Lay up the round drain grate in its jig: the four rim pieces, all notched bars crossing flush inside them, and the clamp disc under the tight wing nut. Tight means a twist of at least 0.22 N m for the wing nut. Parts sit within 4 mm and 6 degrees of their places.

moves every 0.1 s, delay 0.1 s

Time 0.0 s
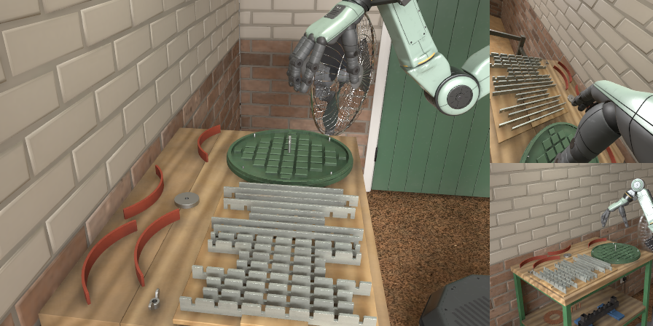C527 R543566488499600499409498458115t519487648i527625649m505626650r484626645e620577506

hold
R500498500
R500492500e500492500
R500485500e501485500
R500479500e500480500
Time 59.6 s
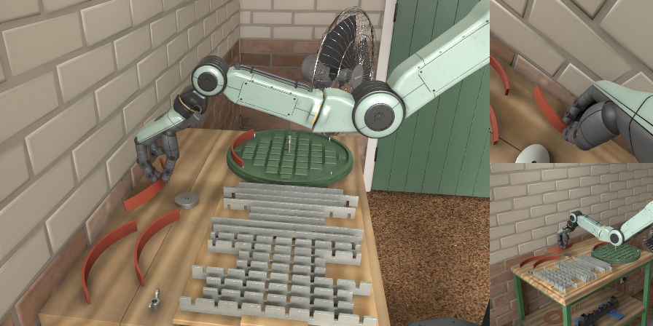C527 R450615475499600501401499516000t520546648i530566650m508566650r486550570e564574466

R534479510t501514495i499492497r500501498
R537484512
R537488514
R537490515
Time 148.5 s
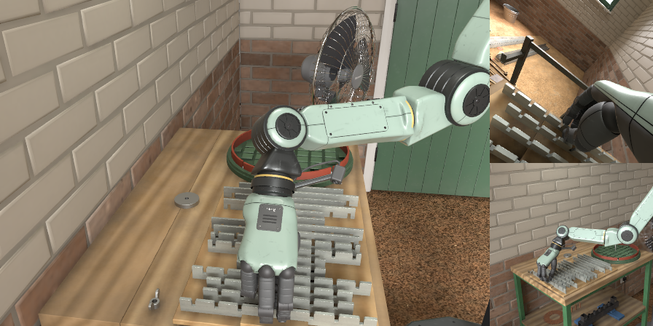C527 R508619375497600493483493402004t520545648i530568649m508568649r487552567e590558439

Ri500501500m500501500
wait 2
Ri500499500
hold
R500498500
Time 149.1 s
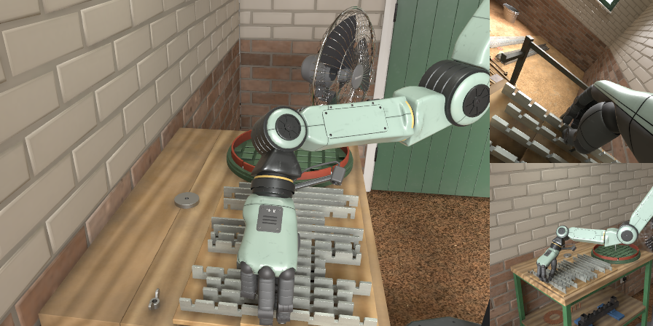C527 R508619375497600493483493402005t520545647i530568649m508569649r487552567e590558439

R500495500t500500501i500499500
R500491500
R499490500t500497501i500502501m500501501r500496513
R494492501502499498500
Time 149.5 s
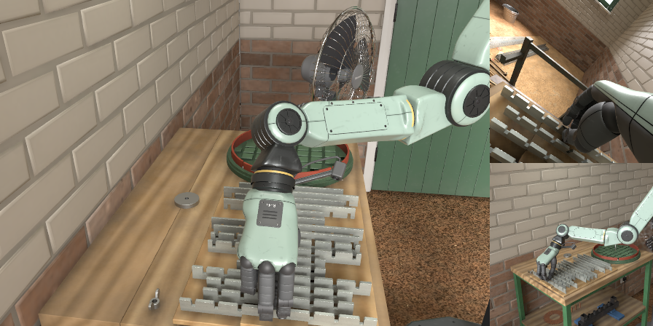C527 R508617375497600493483493402005t519545648i530568649m508569649r487552568e590558439

R487494502503499498500t500499501
R485496502503500498500
R487499503503500498500
R489500503
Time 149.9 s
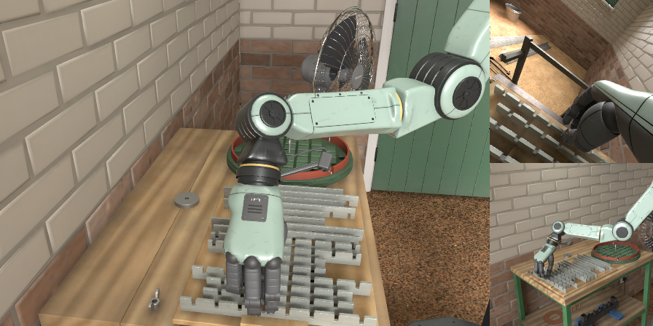C527 R503615376500600497484497401008t519543649i530570650m508570650r487548580e584554438

R491500502t500499500
R494500501
R496501500
R497501500
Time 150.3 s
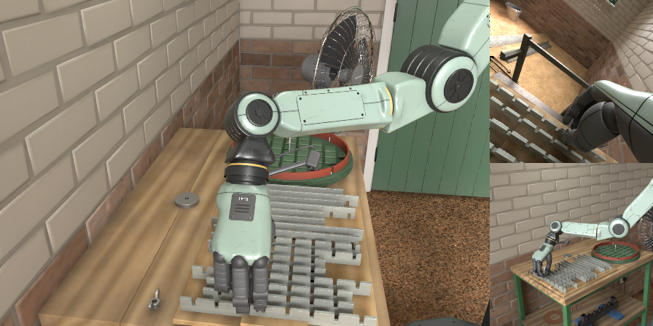C527 R499615376501600498484498401009t519542649i530570650m508570650r487548580e580551437

hold
hold
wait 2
R500500499
R500501499
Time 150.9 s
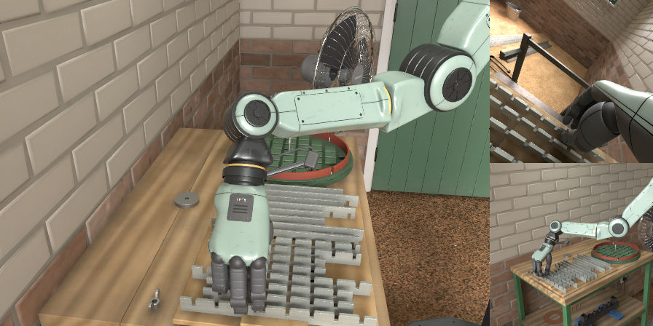C527 R499615376500600498484498401009t519542649i530570650m508570650r487548580e579550437

R500502499500501500500
R500503499
R500504499
R500504499
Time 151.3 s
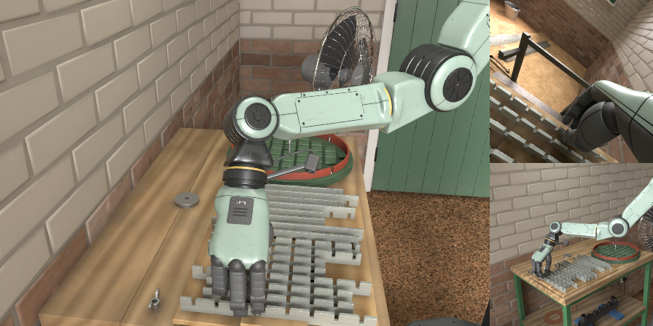C527 R499616376500600498483498401009t519542649i530570650m508570650r487548580e579550436

R501504500
R501504501
R501505501
R500504500
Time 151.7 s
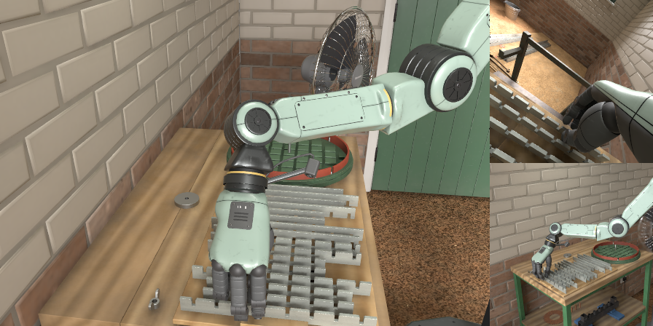C527 R499618376500600498483498401009t519542649i530570650m508570650r487548580e579550436

R500502500t500501499
R499501500
R499501500
R499501500
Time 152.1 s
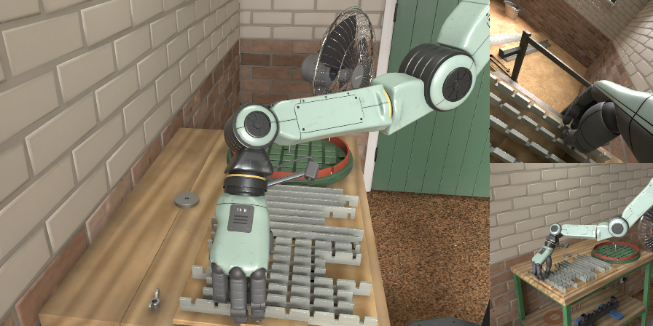C527 R499619376500600498483498401008t520543648i530570650m508570650r487548580e579550436

hold
hold
Rt500499501
hold
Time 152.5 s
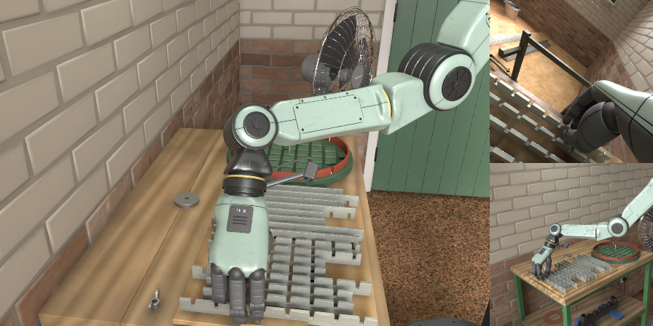C527 R499619376500600498483498401008t520543648i530570650m508570650r487548580e579550436

R501500501t500502500i500498500m500498500
Rt501505498m500497499r500500499
R501500502t501512496i499494498m500494497r500500497
R501500502t502519493i498491497m499491496r500500496
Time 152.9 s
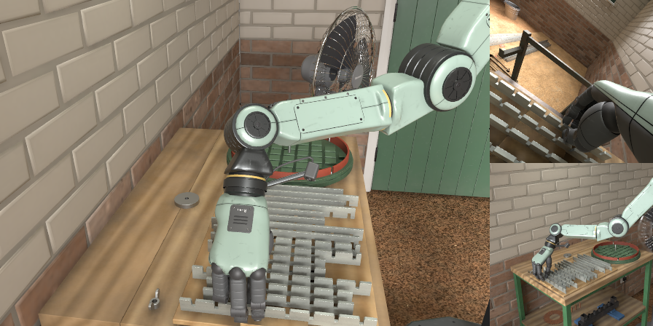C527 R499619376500600498483498401004t520546648i530568650m508568649r487548579e579550436

Rt503524490i498488495m499488494r500500496
R501499500r500500496
Rt503522491m499489495r500500497
Rr500500497
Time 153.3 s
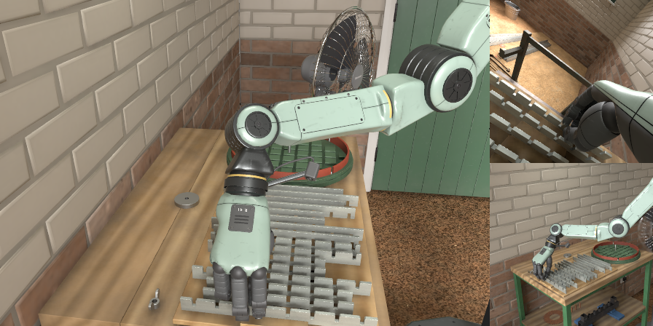C527 R499619377500600498483498401000t520548647i530566649m508567649r487548574e579550437

Rr500501497
Rr500501497
hold
Rr500501498
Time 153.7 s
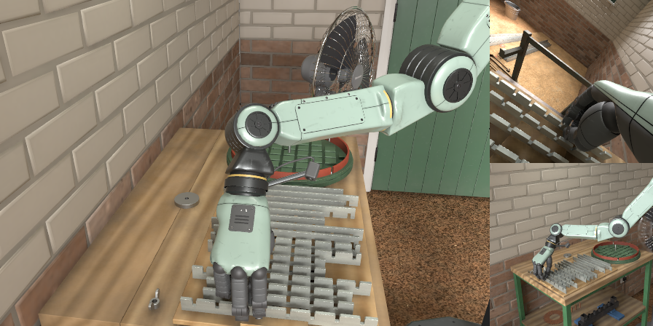C527 R499619377500600498483498401000t520548647i530566649m508567649r487549570e579550437

hold
hold
Rr500502499
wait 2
R500497501
R500496501
R500496501
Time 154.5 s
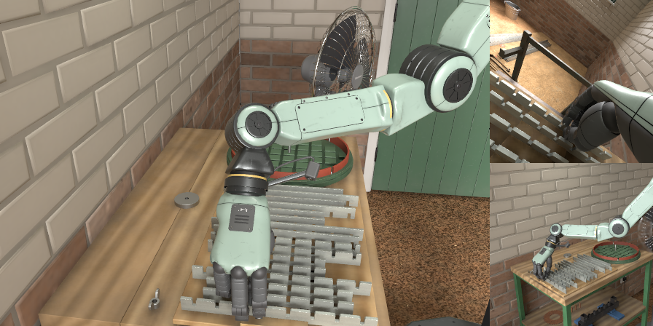C527 R499619377500600498483498401000t520548647i530566649m508567649r487552568e580550437

R500496501
R500494501
R500493500
R500491500
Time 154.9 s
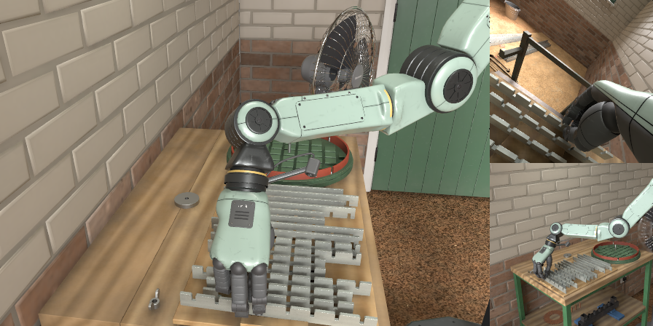C527 R499617377500600498483498401000t520548647i530567649m508567649r487552568e580551437

R501490500
R500488500
R499486500500500500500
R499485501
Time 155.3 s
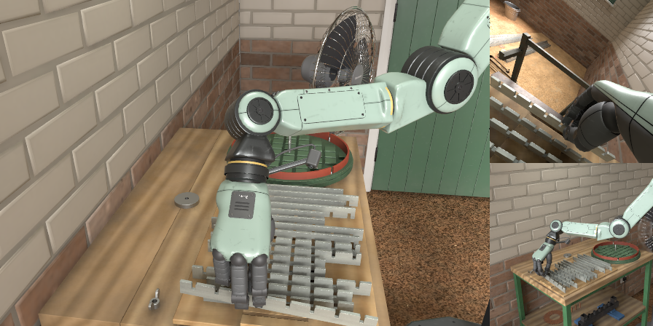C527 R499614377500600498483498401000t520548647i530567649m508566649r487552568e580551437

R501487501
R502491500
R501494499
hold
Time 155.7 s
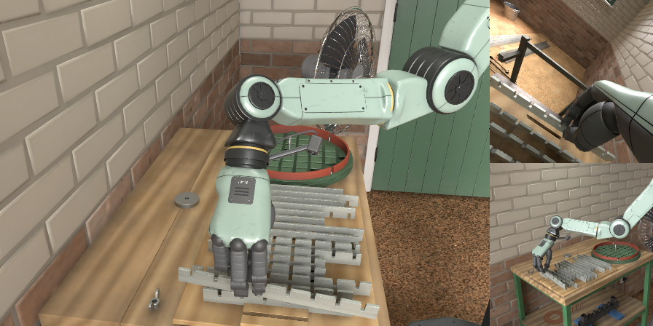C527 R499608377499600498483498401000t520548647i530567649m508566649r487552568e581551437

R500498500
hold
hold
R501495505500501499500
R503491510499503498500
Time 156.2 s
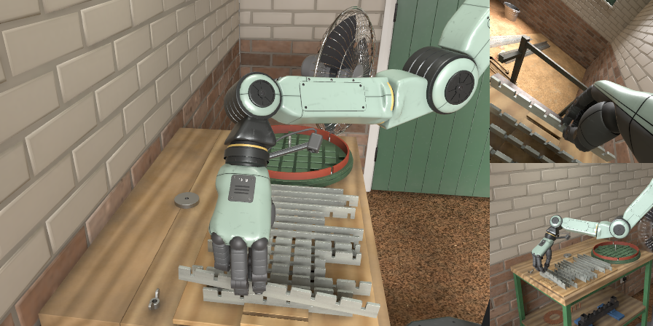C527 R499608377500600498483498401000t520548647i530567649m508566649r487552568e581551437

R504487516498505497500
R504485522498507496500
R506487532498510496500
R509491540499512497500
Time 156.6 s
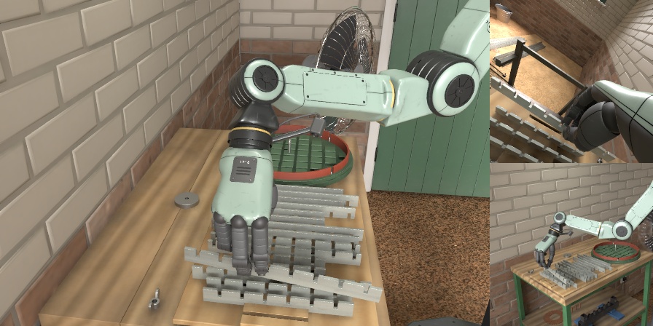C527 R501604382502600496478497403000t520548647i530567649m508566649r487552568e583554441

R510495544499513498500
R509498545499514499500
R509499546500515498500
R509498545500515498500t501522491
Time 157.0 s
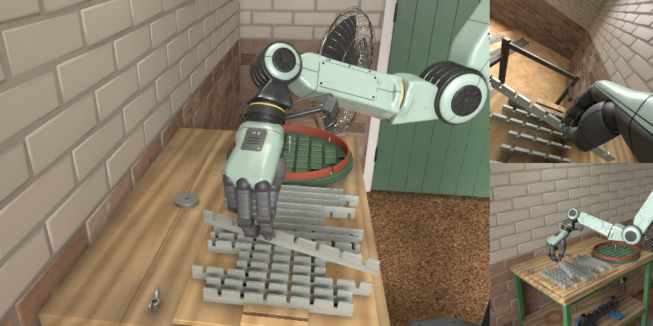C527 R504600400504600493460495409000t520548647i530567649m508566649r487552568e594562450

R508498544500515499500
R508498544500515499500
R508498544500515499500
R509499543500514499500
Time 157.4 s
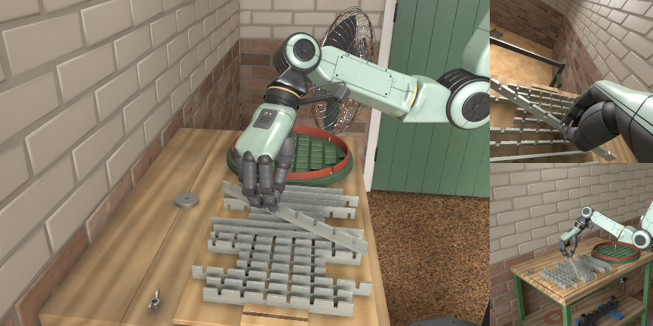C527 R508600420504600491439495421000t520548647i530567649m508566649r487552568e605567457

R509498543500514499500
R509497543500514500500
R509497544500514500500
R510497544501513500500
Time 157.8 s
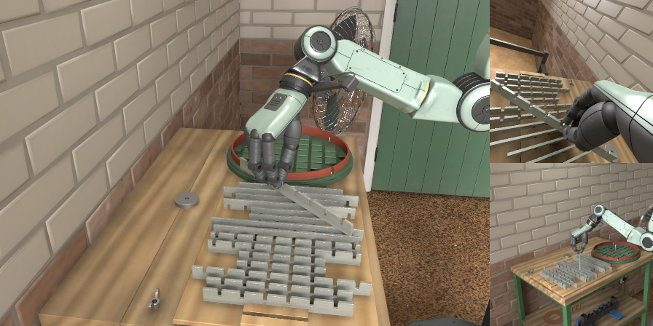C527 R512599439502599489423495436000t520548647i530567649m508566649r487552568e614570461

R510498544501513500500
R510500544500513500500
R510500544500513500500
R509499544500513500500
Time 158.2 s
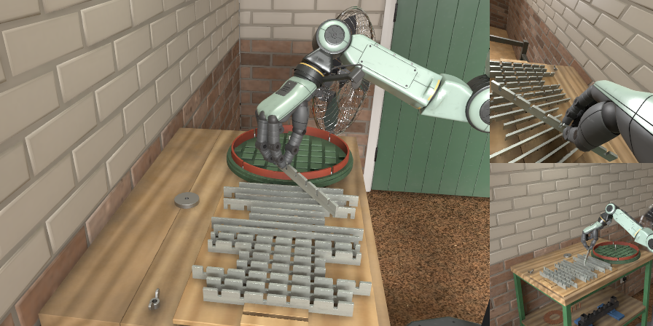C527 R517598458499599489412494453000t520548647i530567649m508566649r487552568e621571463

R509500544500513500500
R510501544501513500500
R512502544501512500500
R513504544500512500500
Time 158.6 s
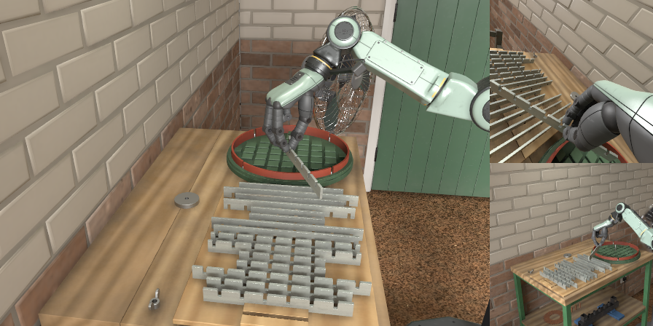C527 R522598480496599489404493474000t520548647i530567649m508566649r487552568e626572465

R512504545500512500500
R510502544501512500500
R509501545501511501500
R509501545501510501500
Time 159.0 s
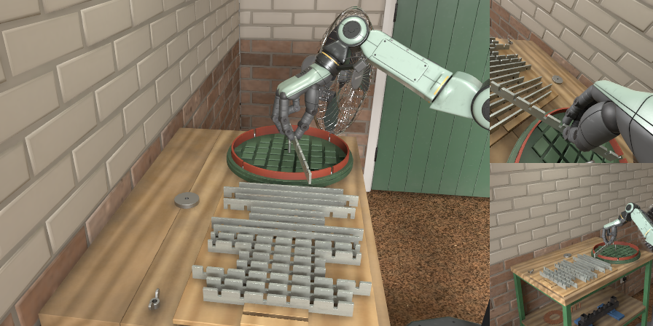C527 R528600500493599490401492492000t520548647i530567649m508566648r487552568e628572467

R509501543501510500500
R508502540500510499500
R507507536500508499500
R505512531501506500500
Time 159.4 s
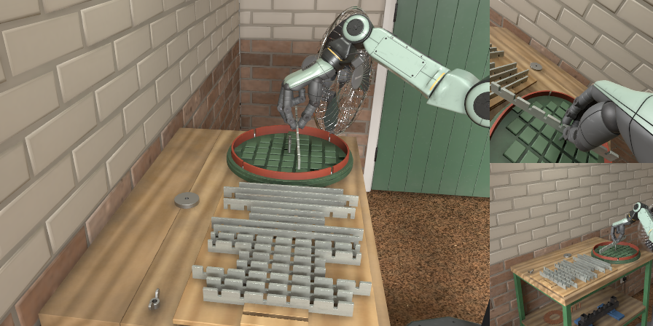C527 R532601519491599491401492508000t520548647i530567649m508566648r487552568e627571470

R503515520
R502515509501501500500
R501512502500501500500
R500508499
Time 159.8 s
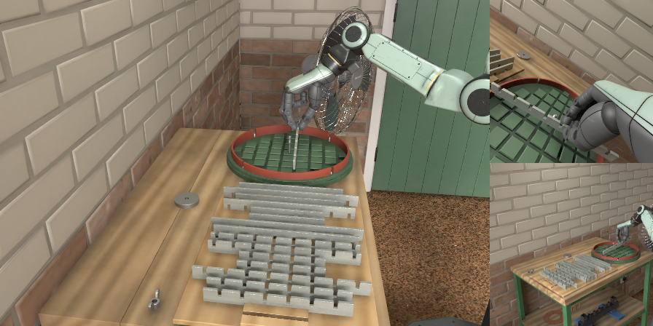C527 R533607529491599492401492513000t519548647i530567649m508566648r487552568e626571473

R500504499
R500501499
hold
hold
